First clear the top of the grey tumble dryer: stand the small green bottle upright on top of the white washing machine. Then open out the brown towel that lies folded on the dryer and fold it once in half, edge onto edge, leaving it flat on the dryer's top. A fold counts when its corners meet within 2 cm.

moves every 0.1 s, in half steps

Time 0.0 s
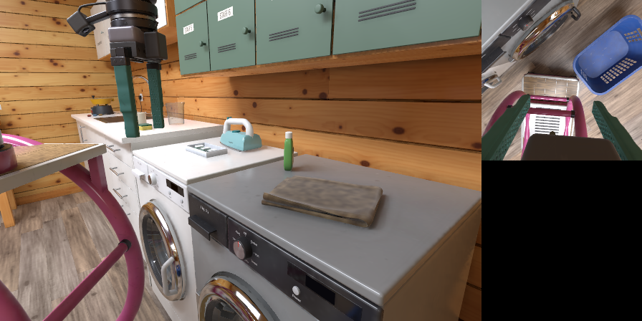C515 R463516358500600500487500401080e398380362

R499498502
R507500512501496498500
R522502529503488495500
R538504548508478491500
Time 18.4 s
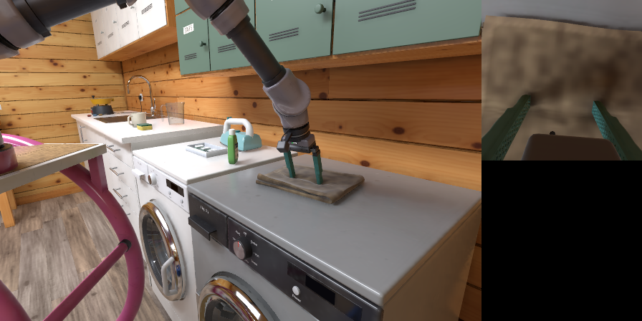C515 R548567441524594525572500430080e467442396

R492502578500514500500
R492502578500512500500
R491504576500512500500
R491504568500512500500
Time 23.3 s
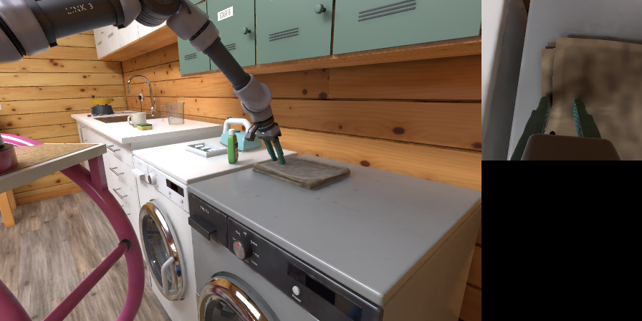C515 R535566485534591525561499421030e451446428

hold
R498496499500500500496
R498498499
R498498499503500499496
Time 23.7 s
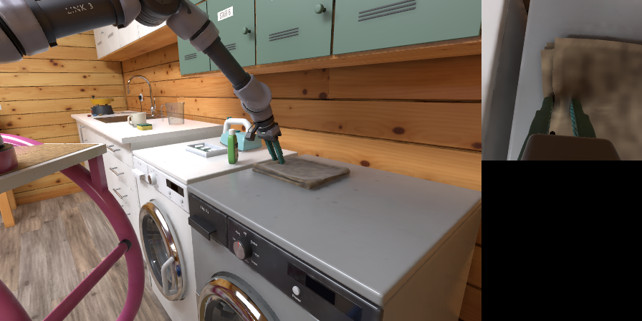C515 R535566485534591525561499421023e451445428

hold
R498496499500500500496
hold
R497498501500500500496
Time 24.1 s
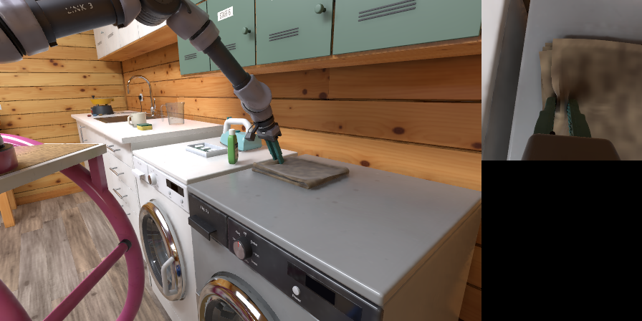C515 R534566485534591526561500421015e451445428

hold
R498498499500500500497
hold
R497498501500500500497
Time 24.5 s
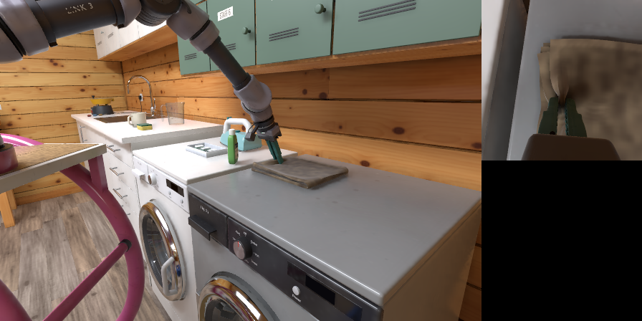C515 R535566485534591526561500421009e451445428

hold
hold
R498494499
R501474496502498501500
R503450492503498502500e499470480
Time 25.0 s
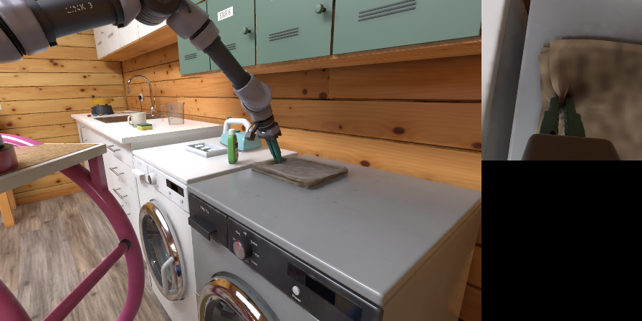C515 R534565485533591526561500421006e451444427

R508430488507498504500e500458471
R507422485507498504500e502454461
R517414473512498500500e508446443
R522410469514498497500e509442432
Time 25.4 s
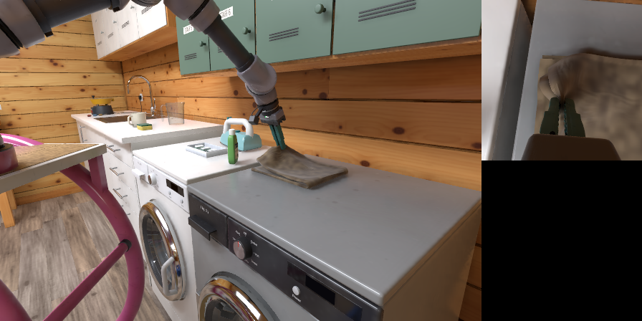C515 R537550482531590531563505422006e451435419

R523422468515500495500
R515442477512498496500
R506468487
R501486496
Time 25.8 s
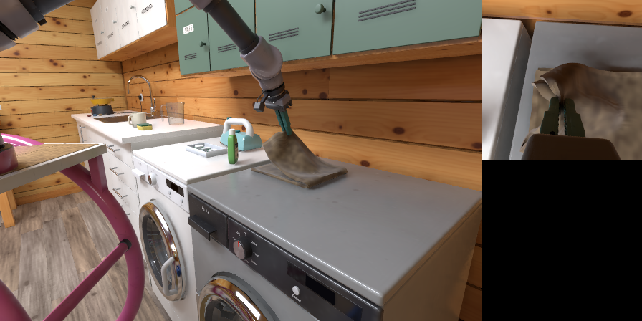C515 R541538476533586539563510423006e453427408

hold
hold
hold
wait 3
R510480485505500496500
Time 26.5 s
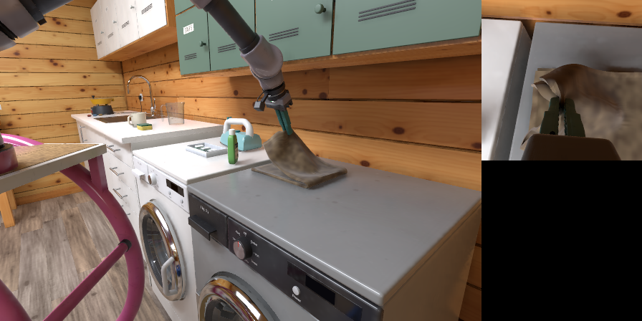C515 R541538476533586539563510423006e453427408

R523460468510500492500
R539440447515500488500
R545434438519500486500
R552436427517500485500
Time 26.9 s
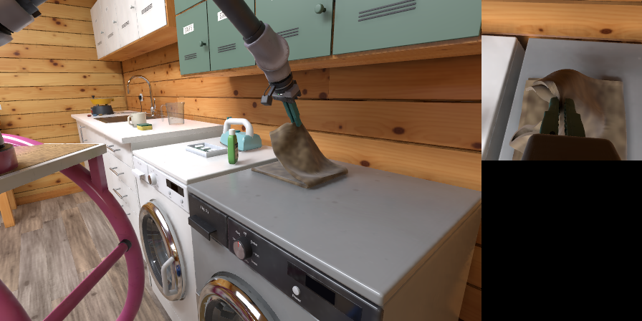C515 R547530469538581545564512424006e456422394

R556444422516500486500
R560456419515498488500
R563464417514500490500
R563476417510500492500
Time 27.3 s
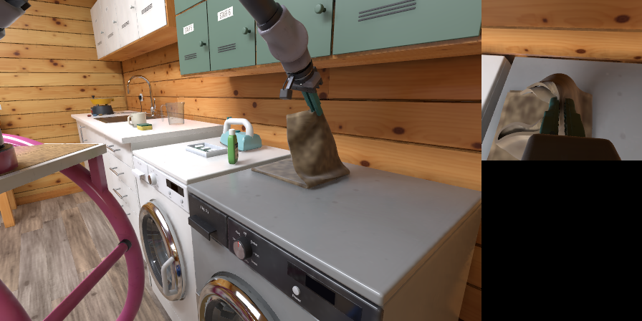C515 R561519451546571554565514426006e461423372

R563484417
R563506414498498503500
R563518417492498509500
R562530419488500511500
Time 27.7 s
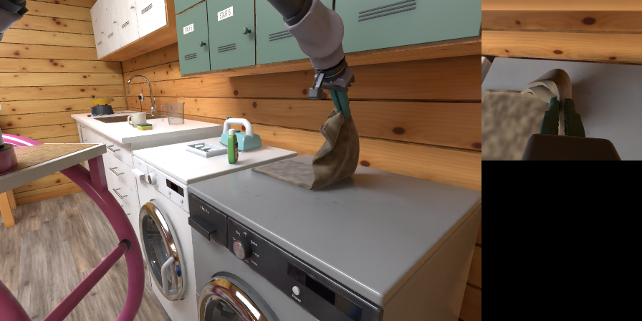C515 R574519434544572553566515426006e466431363

R561534420486500510500
R558544421487502508500
R555554426487502506500
R551566433486502503500
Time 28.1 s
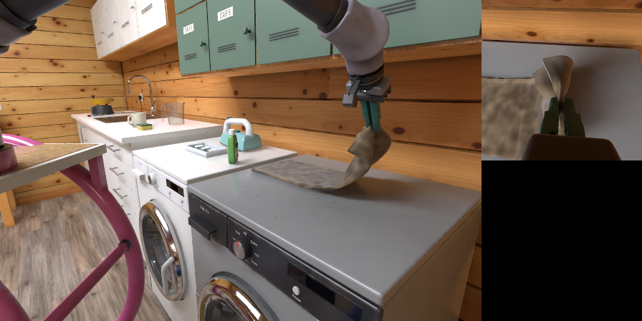C515 R587529418540579546564512424006e473444365

R548574438484502502500
R540578445487504501500
R535576454488504500500
R526570464488504497500
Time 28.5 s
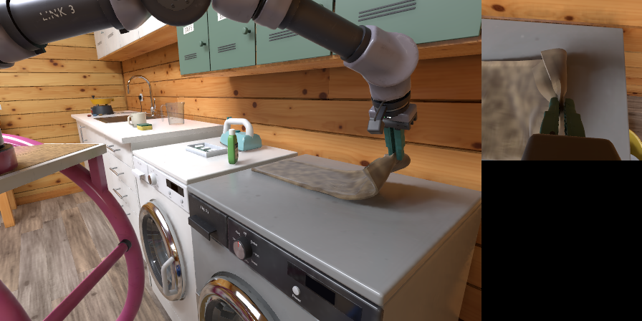C515 R596545406539584538563506422006e479463367

R519562474490504493500
R515560481491504492500
R511562483491504492500
R509558489491502492500
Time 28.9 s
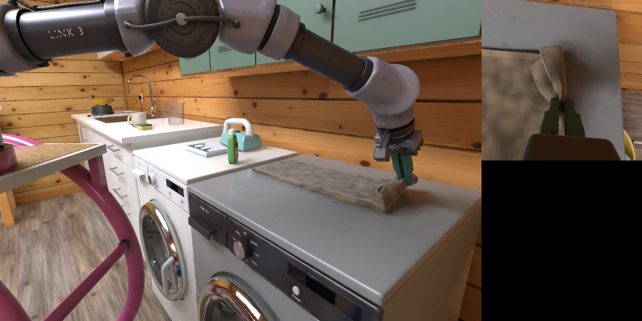C515 R599557402543584532561499421006e480473368

R508546491493502493500
R503528495
hold
R498498499498502499500
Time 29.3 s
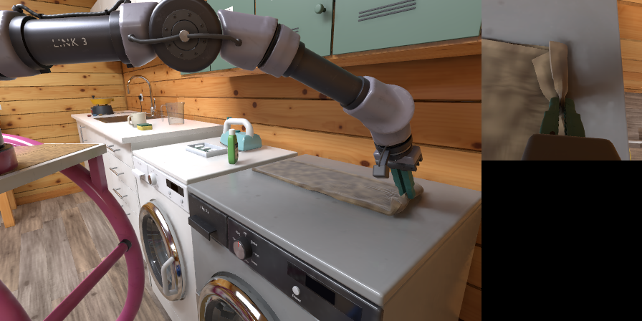C515 R600565400546584529560494420006e481477369

hold
hold
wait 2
R498498503
hold
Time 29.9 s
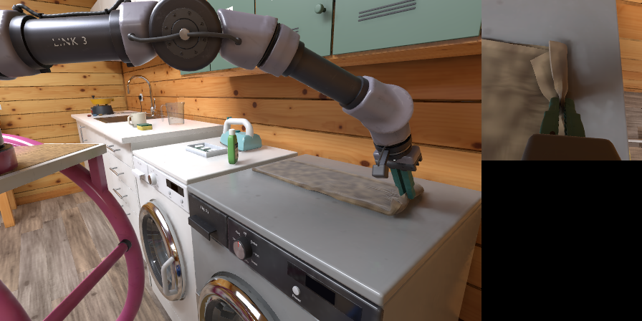C515 R600565400547584528560494420006e481477369

hold
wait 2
R499496502500500500540
hold
hold
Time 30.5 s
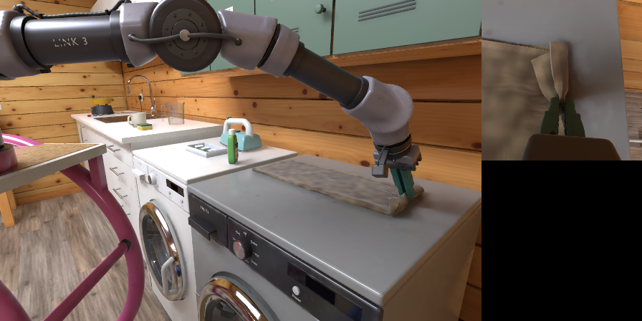C515 R600565401546584528560494420006e481477370

R498498499
hold
hold
hold
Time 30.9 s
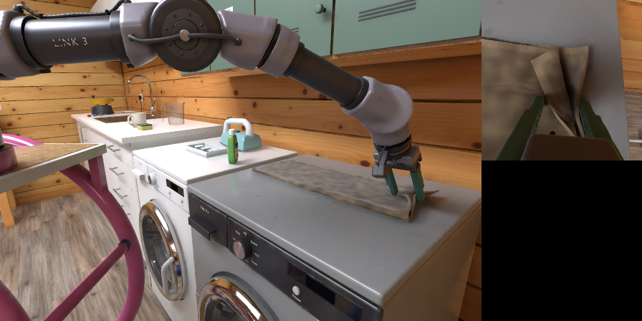C515 R600565401547584528560494420046e481477369

hold
R496484502
R495456504502498501500
R485438519503498502500
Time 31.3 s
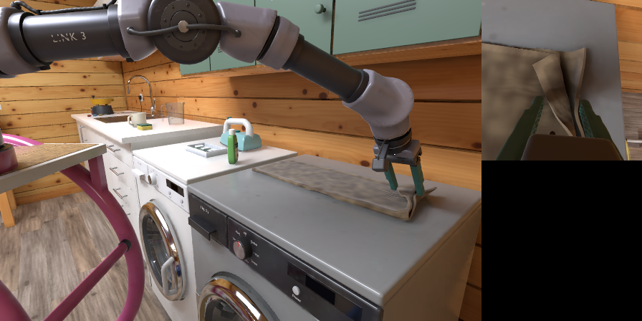C515 R600560401546584529560494420046e480474369

R461444549504498505500
R439460580503498507500
R428468592502498508500
R426474592502498511500
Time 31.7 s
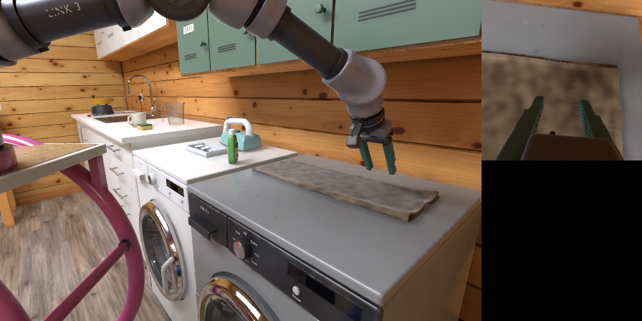C515 R588553417542585531561499421046e477458374

R426476592502498511500
R427478594503498509500
R431482596502498508500
R432488597502498508500
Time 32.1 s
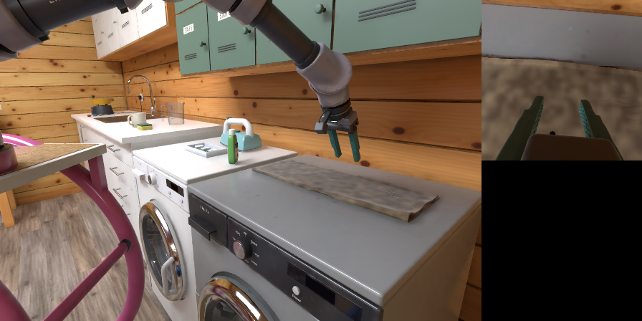C515 R576549433536587533562504422046e472447383

R434490602
R439492601
R442496603502500497500
R447502604502500494500
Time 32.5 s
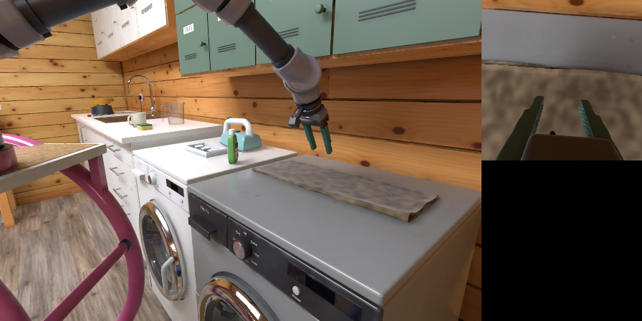C515 R562549456536587534562505422046e467442395

R449506605500500493500
R453508605499502494500
R453510605499502494500
R453510605500500493497
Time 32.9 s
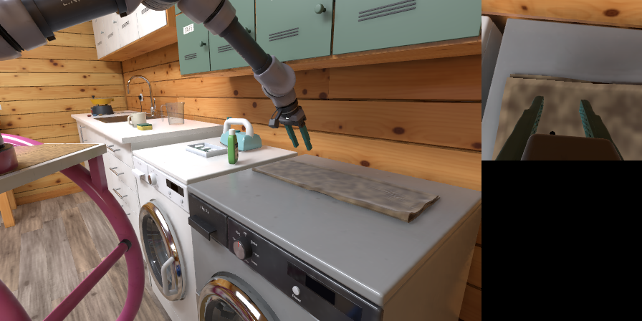C515 R552551478539586533562502422046e460442411

R453510605500500493500
R458508594502502494497
R465506580501502496500
R475504553
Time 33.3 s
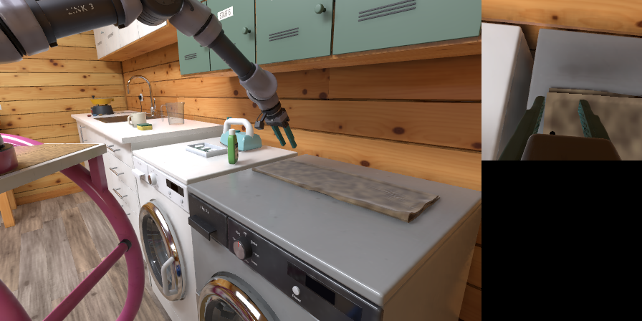C515 R545553496543584533561500421043e452446427

R486500525
R495498504501500498500
hold
hold
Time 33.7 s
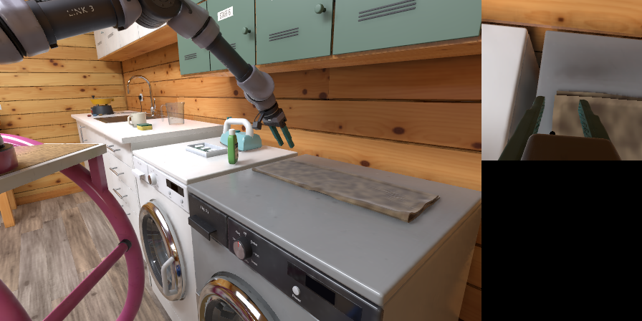C515 R544553498543584533561500421043e450447429

hold
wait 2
R501496496
hold
hold
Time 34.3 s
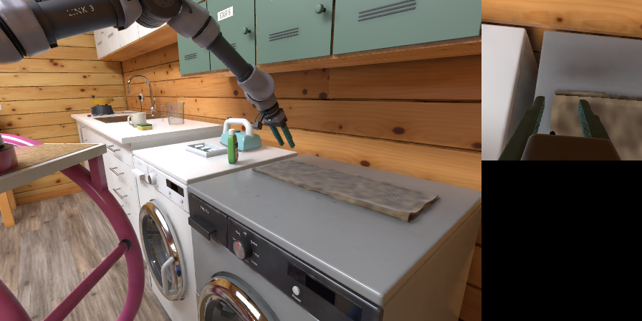C515 R544553498543584533561500421043e451446429

R497496498
hold
R498498499
R502508501497498505500
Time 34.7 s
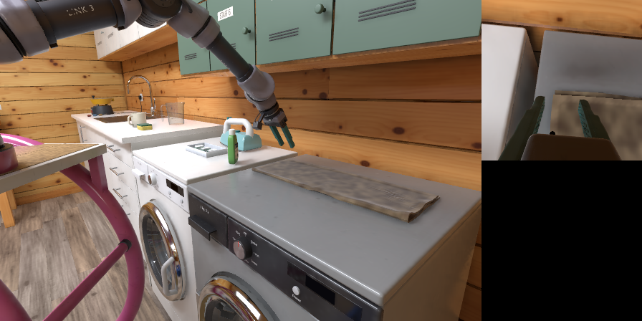C515 R544554498543584533561500421043e451446429

R505522503491496511500
R509536504486496517500e514570519
R509542508485496519500e516588520
R506538506489496514500
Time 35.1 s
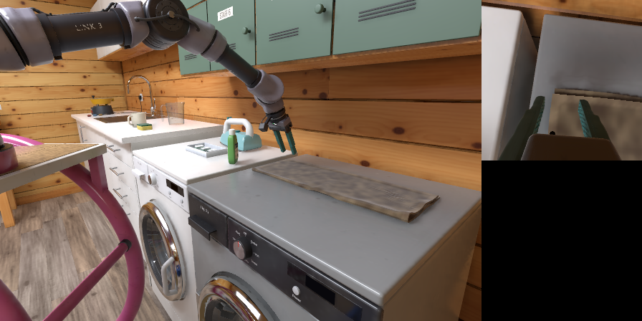C515 R546561499532591526564500423043e453459431

R504530501
R500522500499500502500
R498522499
R498514499500500500500
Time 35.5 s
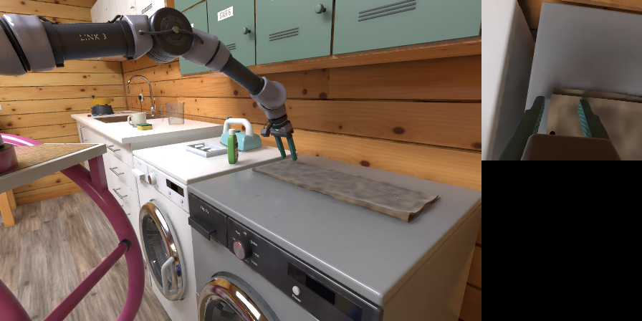C515 R546567499530592525564500423043e455467432

hold
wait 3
R497496501
R498496503
hold
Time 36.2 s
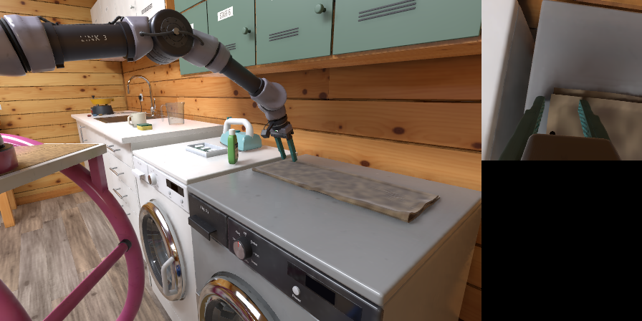C515 R546567499530592525564500423043e455468432

hold
hold
R498496499500500500496
hold
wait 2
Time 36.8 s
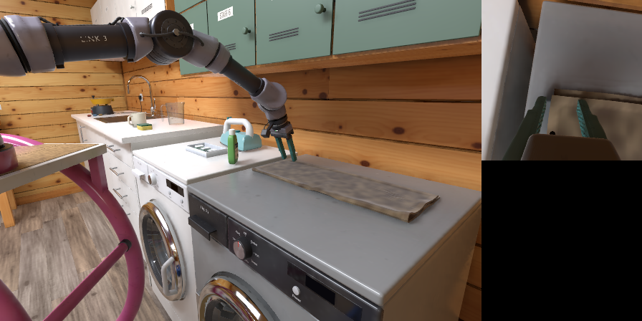C515 R547567500530592525564500423039e455468432

R497498498500500500496
hold
R498496499500500500496
hold
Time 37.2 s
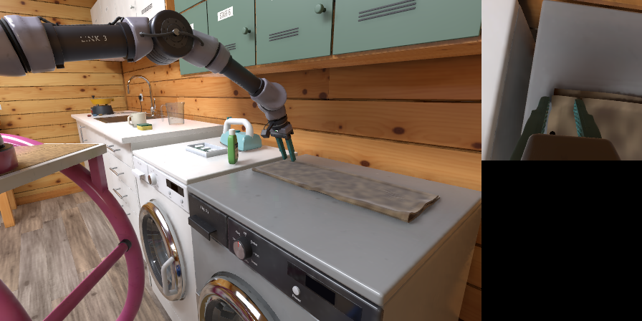C515 R546567499530592525564500423031e455468432

R498496499500500500496
hold
R497496501500500500496
hold
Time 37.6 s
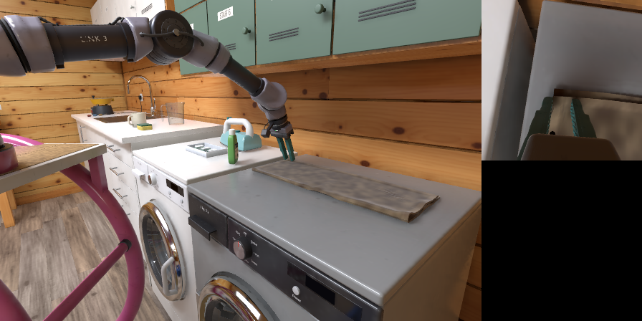C515 R546567499530592525564500423023e455468432

R498498499501500498496
hold
R498496499500500500496
hold
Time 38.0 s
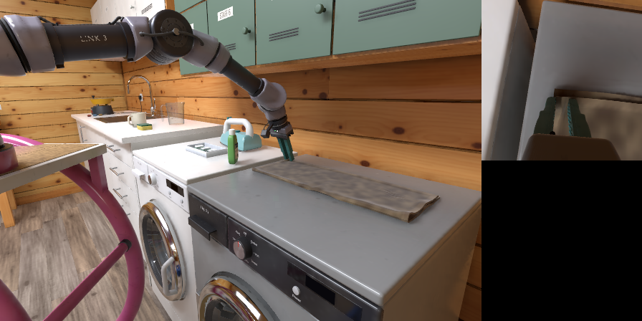C515 R546567499530592525564500423015e455468432

R498496499500500500496
hold
R498496499500500500497
hold
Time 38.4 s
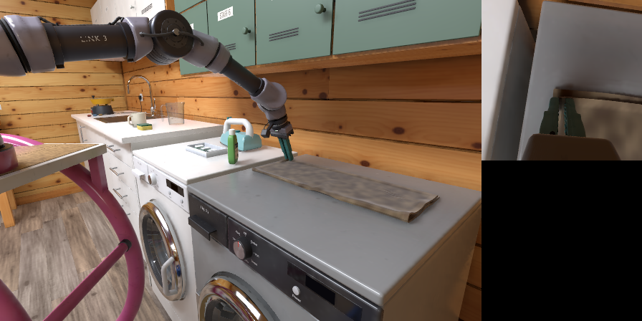C515 R547567499530592525564500423007e455468432

R498498499500500500497
hold
R497490493501500498500
R499472480504502493500
